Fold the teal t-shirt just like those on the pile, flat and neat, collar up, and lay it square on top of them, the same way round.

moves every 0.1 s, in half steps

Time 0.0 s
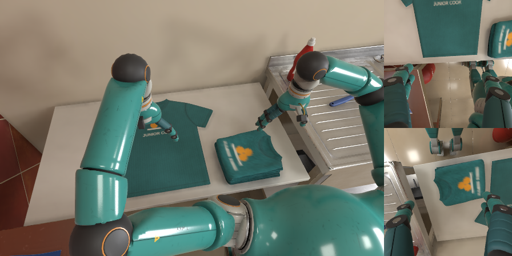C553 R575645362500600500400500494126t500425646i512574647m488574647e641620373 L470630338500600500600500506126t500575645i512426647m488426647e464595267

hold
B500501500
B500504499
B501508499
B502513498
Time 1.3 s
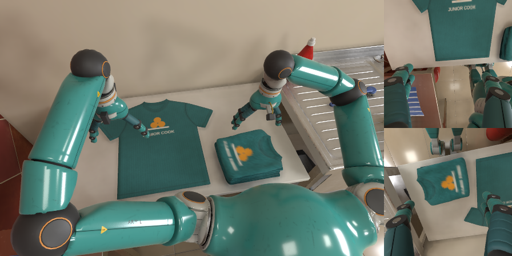C553 R552645364500600500400500497126t500425646i512574647m488574647e619620373 L447630342500600500600500503126t500575645i512426647m488426647e439595271

B504536495
B504537495
B504537494
B503537494
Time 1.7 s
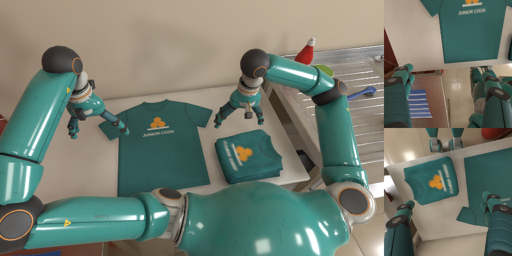C553 R537645365500600500400500499126t500425646i512574647m488574647e604620373 L431630345500600500600500501126t500575645i512426647m488426647e423595275

B503536495
B504535495
B504533495
B503531496
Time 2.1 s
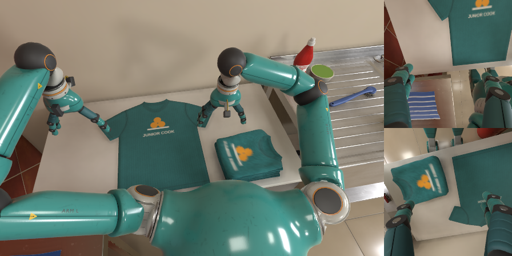C553 R523645367500600500400500500126t500425646i512574647m488574647e590620374 L417630348500600500600500500126t500575645i512426647m488426647e407595278

B503529496
B502526496
B502522497
B502519497
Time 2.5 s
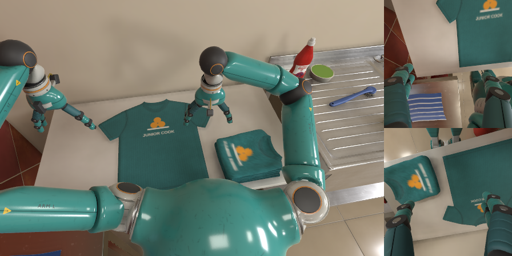C553 R512645368500600500400500501126t500425646i512574647m488574647e579620374 L406630350500600500600500499126t500575645i512426647m488426647e396595280

B502515498
B501511498
B501507499
B500504500
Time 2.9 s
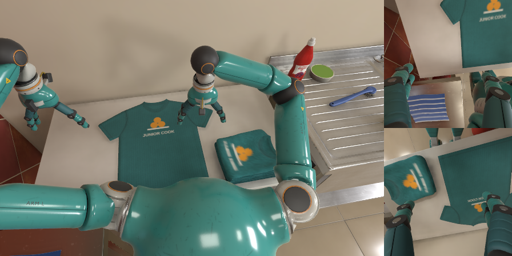C553 R508645368500600500400500502126t500425646i512574647m488574647e575620374 L401630352500600500600500498126t500575645i512426647m488426647e391595282

hold
hold
hold
hold
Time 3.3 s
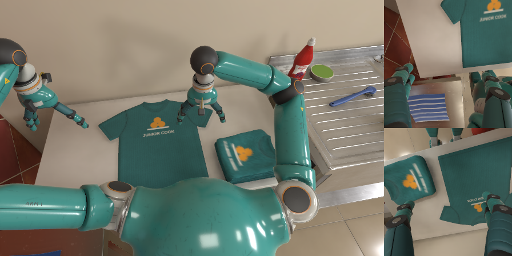C553 R508645368500600500400500502126t500425646i512574647m488574647e574620374 L401630351500600500600500498126t500575645i512426647m488426647e390595281

hold
hold
L502502502502500498500
L507506509502500496500
L510508515503500492500
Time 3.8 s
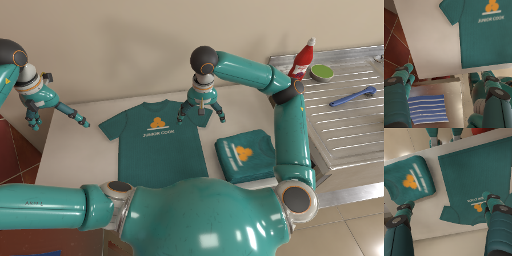C553 R508645368500600500400500502126t500425646i512574647m488574647e574620374 L402631353502600501600498498126t500575645i512426647m488426647e390596282

L514512523507498485500
L521516530508498481500
L530518535510498477500
L536518541511496473500
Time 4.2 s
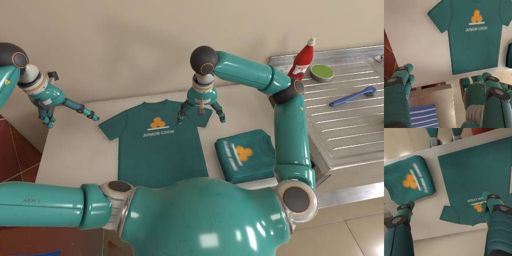C553 R507645368500600500400500502126t500425646i512574647m488574647e574620374 L409635361521597509598479499126t500575645i512426647m488426647e385600286

L543516546511494469500
L549514551510494463500e471534529
L558512557510492459500e467540535
L566506560510490455500e470538537
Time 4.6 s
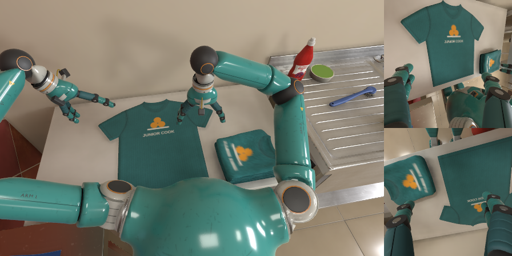C553 R507645368500600500400500502126t500425646i512574647m488574647e574621374 L420637372545588516589455502126t500575645i512426647m488426647e380606291

L572500561505490451500e474538541
L579494563503488445500e477542549
L585488564498486442500e477546553
L589478566494484440500e482544558
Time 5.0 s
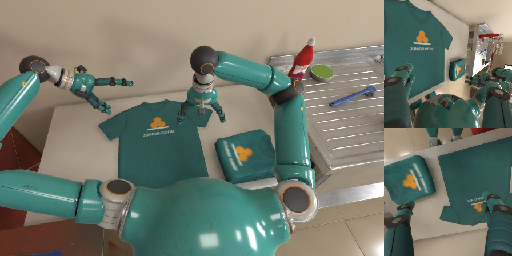C553 R507645368500600500400500502126t500425646i512574647m488574647e574620374 L439634386575563522562422510126t500575645i512426647m488426647e375615302

L591472567488484439500e488542563
L593468567482484435500
L593464567476484436500
L593464567468484437500e508542580
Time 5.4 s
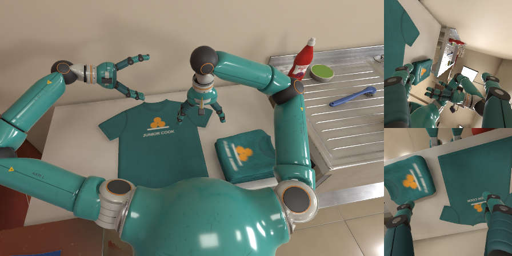C553 R507645368500600500400500502126t500425646i512574647m488574647e574620374 L460626401593526525518406530126t500575645i512426647m488426647e373626319

L595466567462484437500e516534579
L601472566454484440500e524534584
L603484566446484445500e533532585
L605494562441486450500e543526586
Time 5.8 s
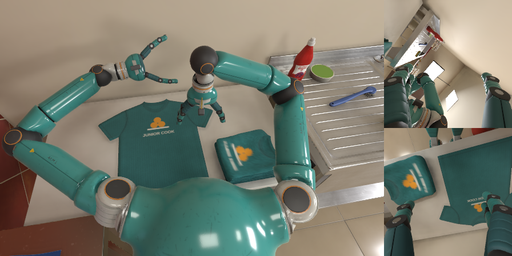C553 R507646368500600500400500502126t500425646i512574647m488574647e574620374 L482620416594495533475426562126t500575645i512426647m488426647e378633338

L596502561433484454500
L557502565423476455500
L502502566417468454500
L466506562417466456500
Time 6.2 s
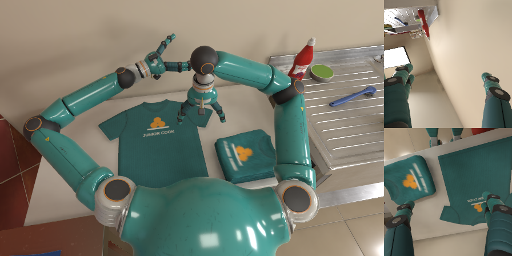C553 R508646368500600500400500502126t500425646i512574647m488574647e574620374 L490620431583489555444485581126t500575645i512426647m488426647e386636350

L458510542421474458500
L467504515427486457500e490484483
L476494496433494454500e488490481
L480488484437500454500e488488479
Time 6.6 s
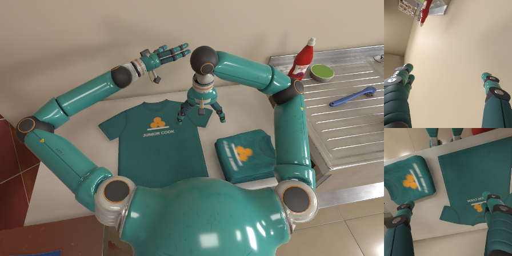C553 R508645368500600500400500502126t500425646i512574647m488574647e574621374 L483621434575497567442547567126t500575645i512426647m488426647e384632347

L482484480439502454500e488486477
L484490479439502454500e487484475
L484506485433496456500e492484481
L484544498423488469500
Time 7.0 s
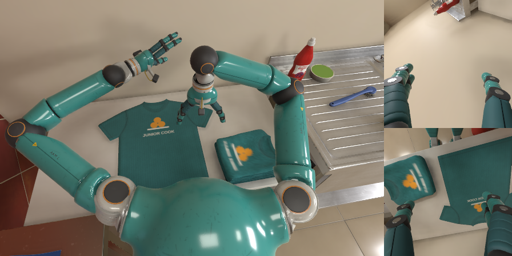C553 R507645368500600500400500502126t500425646i512574647m488574647e574620374 L479621431573506568465589530126t500575645i512426647m488426647e382629342

L484588506416482486500
L487608507424480503500
L493598511439486518500
L500584518457494532500
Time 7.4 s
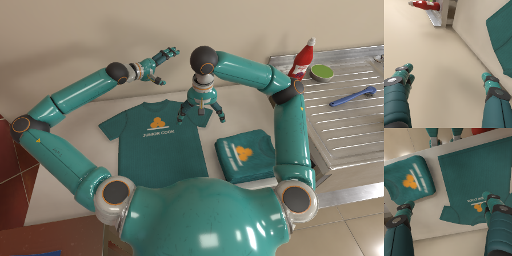C553 R507645368500600500400500502126t500425646i512574647m488574647e574620374 L477644433563545563460589478126t500575645i512426647m488426647e384628345

L504572522470502543500e543490552
L506562518476508545500e549484551
L507552509478512542500
L506546501476514543500
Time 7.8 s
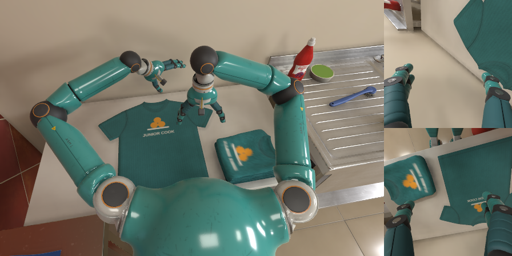C553 R507645368500600500400500502126t500425646i512574647m488574647e574621374 L478658435547574548432565467126t500575645i512426647m488426647e394626356

L505538493476514541500
L505532487477516536500
L504524483479516534500
L504518481479516532500
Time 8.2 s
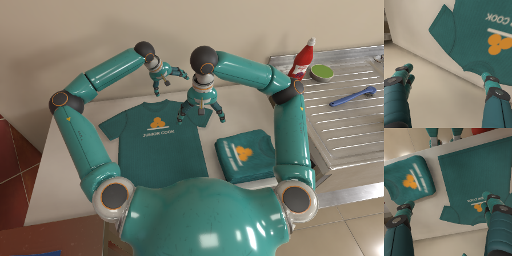C553 R507645368500600500400500502126t500425646i512574647m488574647e574620374 L478665432529591529413538468126t500575645i512426647m488426647e405624364

L502512480481516528500
L502506478482516526500e542482518
L502502478482516524500e542482516
L502498480484514522500e540486514
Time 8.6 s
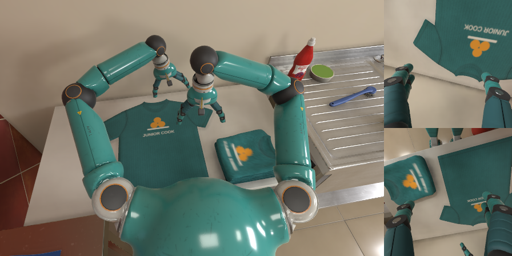C553 R507645368500600500400500502126t500425646i512574647m488574647e574620374 L478666426513598513404516475126t500575645i512426647m488426647e415621369

L500498482486512517500e531492511
L500496484487510515500e529490509
L501496486489508513500
L501496488491508511500
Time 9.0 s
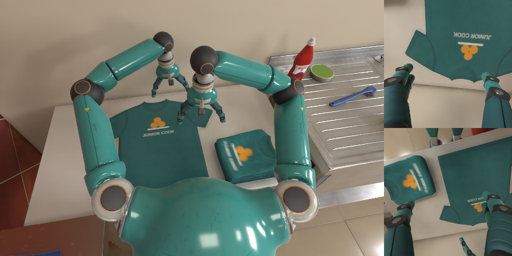C553 R507645368500600500400500502126t500425646i512574647m488574647e574620374 L478665423503600503402504482126t500575645i512426647m488426647e421619371

L499496492493506507500
L499496494496504504500
L500498496498502502500
hold
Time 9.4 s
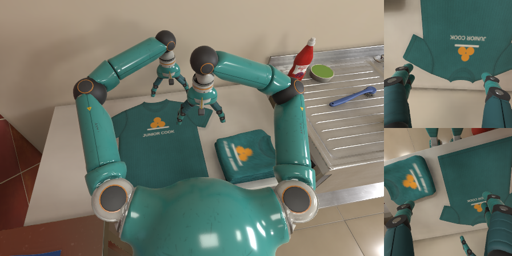C553 R507646368500600500400500502126t500425646i512574647m488574647e574620374 L478665421500600501401500484126t500575645i512426647m488426647e423618372

hold
R493512487500498500500t500504500i500497500m500497500e502494498 L501502510t500496500i500504500m500504500
R487526473500496500500t500506502i500496501m500496501e504488496 L502504520t500494502i500505502m500505502
R485532467500496500500t500502500i500498500m500498500e503482494 L502508524t500497500i500503500m500503500
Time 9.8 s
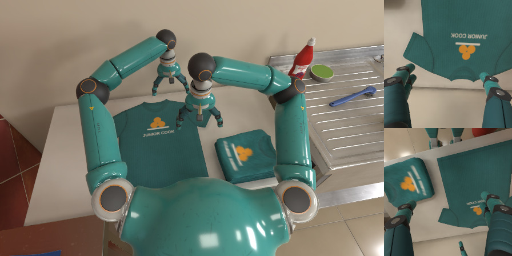C553 R506649365500600500400500500124t500429647i512571647m488571647e574619374 L478665424500600500401500484124t500571646i512430647m488430647e425619372

R483534466500496500500t500507499i500492499m500492499e499478492 L502510524t500493499i500508499m500508499
R481538466500494500500t500506500i500499500m500499500e497474490 L505514526t500494500i500501500m500501500
R483542466500494500500t500510502i500493502m500493502e496488496 L505520528t500490503i500507502m500507502
R484546463498494502500t500502500i500495500m500495500e488506503 L505524530t500498500i500505500m500505500
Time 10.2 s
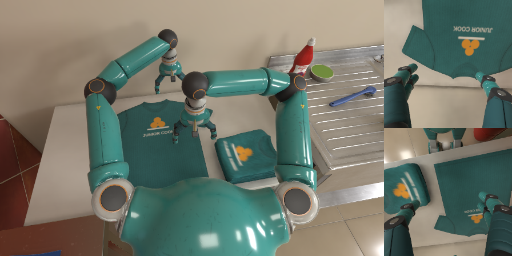C553 R501659356500600500400500495109t500438647i512563648m488563648e573615373 L479670431500600500401500484108t500562648i512437648m488437648e431622375

R484552461498494502500t500507499i500490499m500490499 L503530530t500493499i500509499m500509499
R484560461500494500500t500506498i500492498m500492498 L503534530t500494498i500507498m500507498
R484564463500492500500t500507499i500491499m500491499 L503538528t500493499i500509499m500509499
R489564465500492500500t500506500i500489500m500489500 L503542526t500494499i500511499m500511499
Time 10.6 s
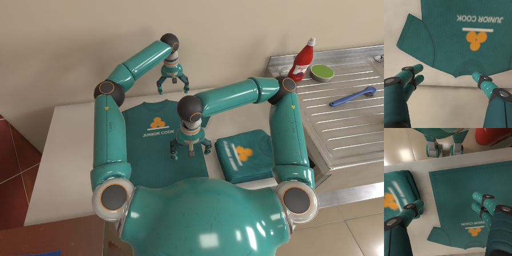C553 R498672348500600500400500490092t500445646i512553646m488553646e568620374 L480677437500600500401500484092t500555646i512447647m488447647e434625377

R493564469500492500500t500506500i500488500m500488500 L500544524t500494500i500512500m500512500
R493564473498494500500t500507500i500488500m500488500 L498544520t500494500i500512500m500512500
R494562478498494502500t500507500i500488500m500488500 L500544518t500493500i500513500m500513500
R496558484500494502500t500507500i500488500m500488500 L501542514t500493500i500512500m500512500
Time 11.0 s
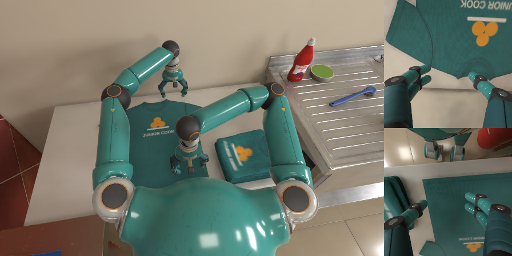C553 R497686343500600500401500485070t500452646i512539647m488539647e564627377 L479687441500600500401500484069t500548646i512462646m488462646e438631379

R499554488500496500500t500508500i500495500m500495500e491524507 L501540512t500492500i500505500m500505500e513516507
R501550490t500508500i500495500m500495500 L499542510t500492500i500505500m500505500e511516507
R501548490t500510500i500496500m500496500 L497546510t500490500i500504500m500504500e507522505
R501546492t500502500 L499548508500500500500t500497500i500503500m500503500
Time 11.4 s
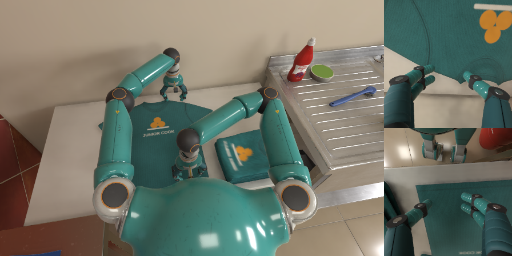C553 R497697340500600500401500484053t500463646i512533647m488533647e562633378 L479697443500600500401500484053t500537646i512468647m488468647e440636380

R501540494t500511498i500489498m500489498 L499542506t500489498i500511498m500511498
R502522496t500502500i500499500m500499500 L498526502t500498500i500501500m500501500
Rt500511498i500493499m500493499 L500508502t500489498i500507499m500507499
R500500500t500501501i500504501m500504501 Lt500500501i500496501m500496501
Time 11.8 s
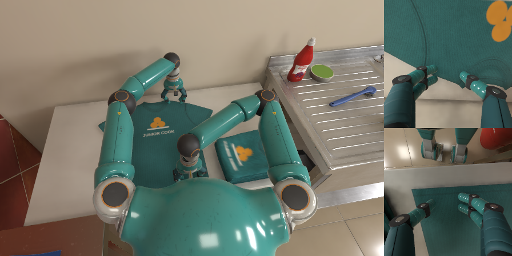C553 R497701340500600500401500484039t500470645i512527646m488527646e561637378 L479701444500600500401500484039t500530645i512474646m488474646e440639380

hold
R500502500t500497501 L500500498t500503501
R500508498 L501508494
R501514494 L501516492
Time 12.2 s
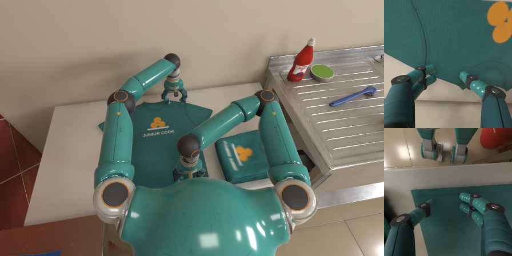C553 R497702339500600500401500484045t500468646i512531647m488531647e561637378 L480702443500600500401500484045t500532646i512470647m488470647e440639380

R502514496 L501518492
R502512498 L501516494
L502510496
hold
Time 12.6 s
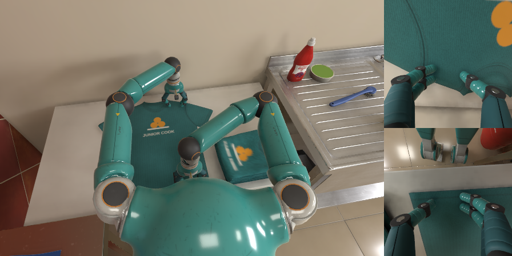C553 R498704339500600500401500484046t500468646i512531647m488531647e561639378 L480705442500600500401500484046t500532646i512469647m488469647e438641380

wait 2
L500502500
R500504500 L500504500
R500506500 L500506500
R500506500 L500508500
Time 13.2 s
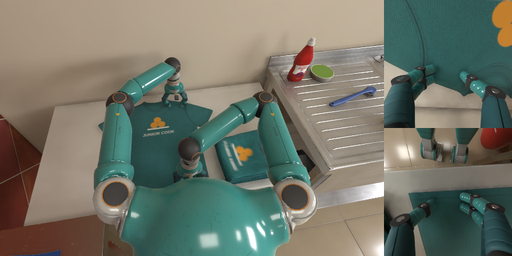C553 R498705339500600500401500484046t500468646i512531647m488531647e561639378 L480706442500600500401500484046t500532646i512469647m488469647e438641380

R500504500 L500508500
R500506500 L500510500
R500506500 Li500499500m500499500
R500506502 L498508500
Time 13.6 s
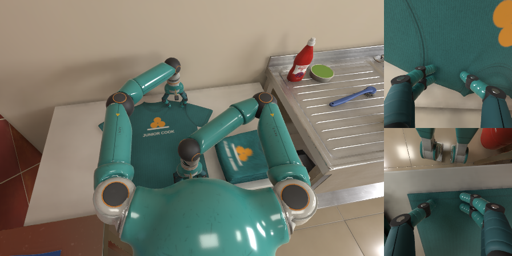C553 R498706339500600500401500484046t500468646i512530647m488531647e561640378 L480706442500600501401500484046t500532646i512470646m488470646e438641380

R500506502
hold
Ri500501500m500501500
hold
Rt500504499i500498500m500498500 Lt500497499i500502500m500502500
Rt500510498i500492499m500492499 Lt500489498i500508499m500508499
Rt500517495i500487497m500487497 Lt500482495i500513497m500513497
Rt500516495i500487497m500487497 Lt500482495i500514497m500514497
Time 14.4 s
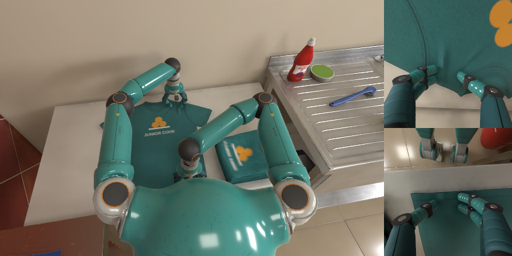C553 R498706339500600500401500484030t500477644i512524645m488524645e561640379 L480706442500600500401500484030t500523643i512476645m488476645e438642380

Rt500514496i500488497m500488497 L500506500t500484495i500514497m500514497
R500504500t500506500i500494500m500494500 L500504500500500502500t500493499i500507499m500507499
Rt500500502i500498501m500498501 L500504500t500500502i500502501m500503501
R500502500t500497503m500500502 L500504500t500504503i500499502m500499502
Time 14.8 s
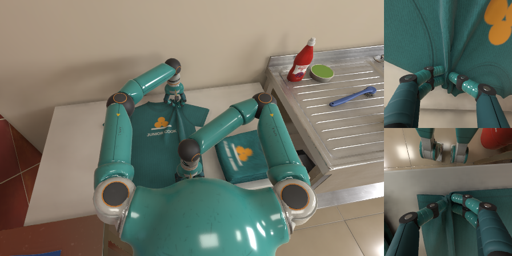C553 R498707339500600500401500484009t500488641i512514644m488514644e561641379 L480707442500600501401500484007t500510641i512487643m488487643e439642380

R502504500t500496503i500501502m500501502 L498506500t500504503i500498502m500498502
R502506500i500502502m500502502 L498508500t500503502i500498502
Rt500497502 Lt500503502i500497502m500497502
hold
R500506500t500497501 Lt500503501i500496502m500496502
Rt500495502i500505502m500505502 L500508500t500505501i500494502m500494502
R502504500t500492502i500507502m500507502 Lt500508501i500492502m500492502
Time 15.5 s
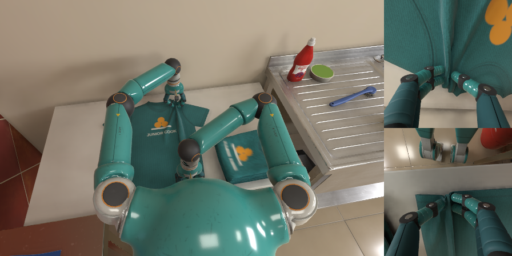C553 R497706339500600500401500484013t500485644i512514645m488514645e561640378 L480706442500600501401500484013t500516644i512486644m488486644e438642380

Rt500492502i500508502m500508502 L500508500t500508501i500492502m500491502
Rt500492501i500508501m500508501 Lt500507501i500491502m500491502
Rt500493501i500507501m500507501 L500508500t500505501i500492502m500492502
Ri500507502m500507502 Lt500504502i500492503m500492503
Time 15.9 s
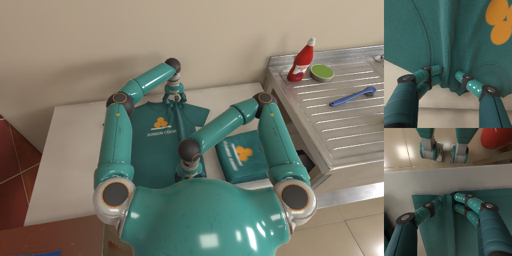C553 R498706339500600500401500484026t500477645i512521646m488520646e561640378 L480706442500600501401500484026t500523645i512481645m488480645e438642380

Rt500496501 L500508500i500493503
R500506502t500503499i500500501m500500501 L500508500t500497500i500499501m500500501
R500506502t500513496i500491498m500492498 L500508500t500485495i500509497m500510497
Rt500522492i500485495m500485495 Lt500477490i500517494m500517494
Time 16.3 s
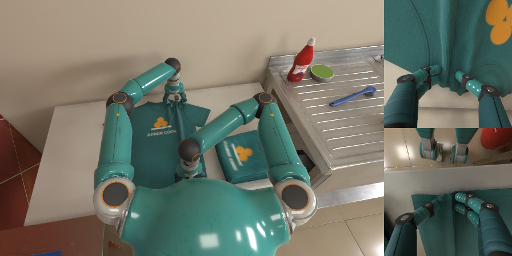C553 R498706339500600500401500484023t500480644i512520646m488520646e561640379 L480706442500600501401500484023t500520645i512480646m488481646e438642380

R500504502t500521491i500483494m500483494 Lt500481492m500515495
R500502500t500517493i500486495m500485495 Lt500486494i500513496m500513496
R500502500t500509497i500491498m500491498 L500502500t500492497i500508498m500508498
R500504500t500506499i500493499m500494499 L500504500t500494499i500506499m500506499
Rt500503500i500495499m500496499 L500506500t500497500i500504500m500504500
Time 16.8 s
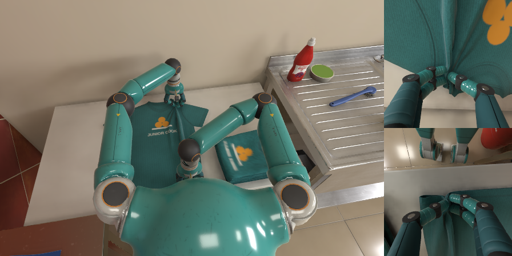C553 R498707339500600500401500484000t500493641i512510644m488509644e561641379 L480707442500600501401500484001t500509641i512490643m488491643e439642380

R500506500t500500501i500498500m500498500 L500508500t500499501i500502501m500501501
Rt500499502i500499501m500500501 Lt500501501i500500501m500500501
Rt500501500i500498500m500499500 Lt500497500i500502500m500502500
R502506500 Lt500497499
R502506500t500507497i500494498m500494498 Lt500491496i500507498m500506498
Rt500514494i500488496m500489496 L498508500t500485493i500512496m500511496
Rt500518491i500485494m500486494 Lt500481490i500515494m500514494
R502504500t500518490i500484493m500485493 Lt500481489m500515493
Rt500519489m500484493 Lt500480489i500516493m500515493
L498506500
hold
R500506500i500483493 L498508500
hold
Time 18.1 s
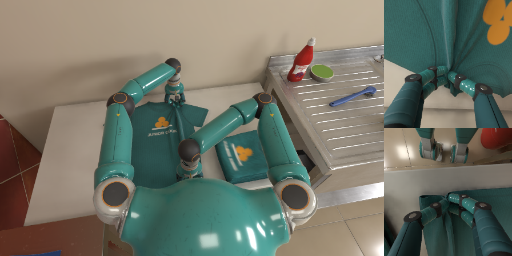C553 R498706339500600500401500484000t500493642i512509644m488508644e561641379 L480706442500600501401500484000t500508643i512492644m488492644e439642380

hold
R500492502 L498494502
R500478502498498500500 L496480502502498502500
R498468500496498500500t500519489 L496468504m500515493
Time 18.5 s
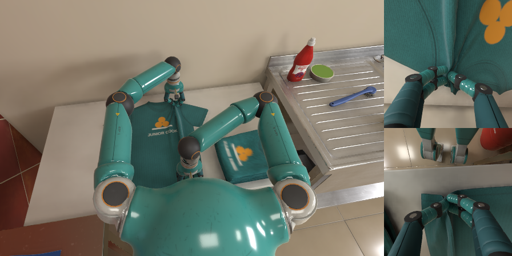C553 R497703339500600499401500483000t500494642i512506644m488507644e561639378 L479704442499600501401499483000t500508643i512492644m488493644e438641380

R496464500496500498500m500484493 L496462504504500500500
R494462501496500498500 L496460504504500500500
R494462503 L494462505504498500500
R494460503498498500500t500519489 L490460505504498502500
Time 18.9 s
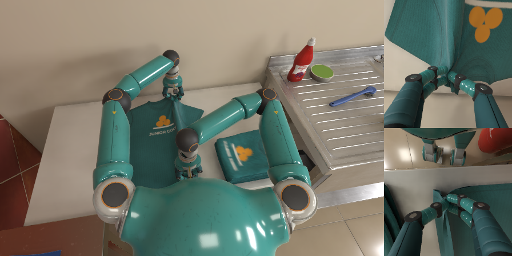C553 R496695339501600496401500483000t500494642i512506644m488507645e561635378 L478695444499600504402500483000t500508643i512492644m488493644e437637379

R492458503i500485493 L488454503506498501500
R488454503 L486452501508498501500m500516493
R486452503500498498500m500484492 L482454504508498501500
R484450504 L482450504506500501500
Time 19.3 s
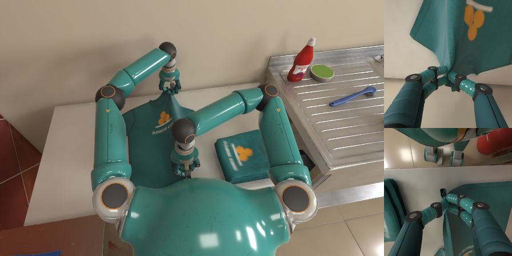C553 R494684340501600496402500482000t500494642i512506644m488507645e560629377 L475684444498599510402500481000t500509643i512492644m488493644e433631378

R484450506500498500500 L480448502506498501500t500479488e485464487
R484448506 L476448500508498501500
R486448505500498500500 L474448499508498501500i500516492
R488450505500496500500e491466489 L476450498506496501500
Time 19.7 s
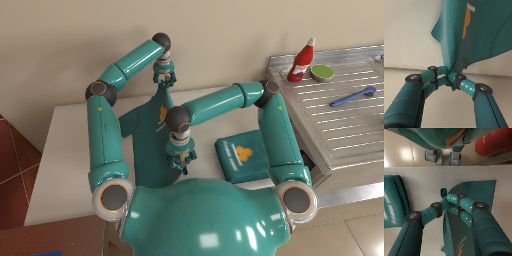C553 R490673341501600496402500480000t500494642i512506644m488507645e558623375 L469673444497599516402500480000t500509643i512492644m488493644e429624375

R490452505502494498500 L476450500506494499500
R492454505504494498500 L474454501506494499500
R492458503504494498500 L472458501504494500500
R492460503502494498500 L472460501504494498500
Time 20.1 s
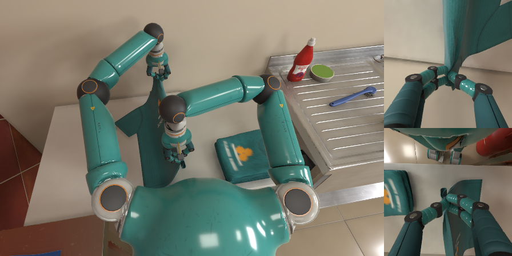C553 R489663342503600498403502476000t500494642i512506644m488507645e556616373 L464663444497598519403502475000t500509643i512492644m488493644e425620373

R492462505502494498500 L472464501504494498500
R492464505502494498500 L472468499504494500500
R494468505502494498500 L474470499504494500500
R496470504502496500500e495474486 L476470500
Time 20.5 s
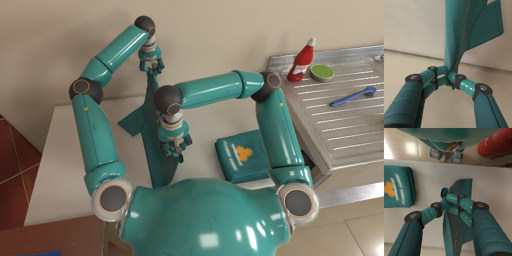C553 R487655343504600499404504471000t500494642i512506644m488507645e553612371 L458655444497597522404503471000t500508643i512492644m488493644e421617370

R494472505502496500500e500468484 L478472500502496500500
R496474504502496498500e498470484 L480474500504496500500
R496478502502496498500e499474486 L480476500504496500500
R496488500502498500500 L488488499
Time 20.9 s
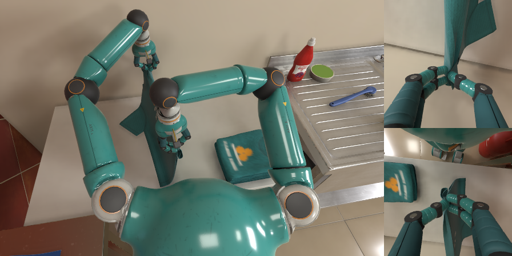C553 R486650344505600501405505468000t500494642i512505644m488507645e553606368 L453650444497597524405505469000t500508643i512492644m488493644e419615369

L496498500
L500500502
hold
hold
